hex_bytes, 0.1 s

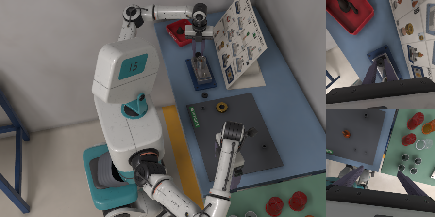R 173 1252 631, 0 100 0, 32 0 -95, 128. L 113 1351 1319, 0 100 0, 99 0 -11, 27. Base. Camera 1425, -4 81 59, 100 4 0

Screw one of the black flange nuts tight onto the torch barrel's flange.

8008008008008008000007FF801815800800800FFF800800800
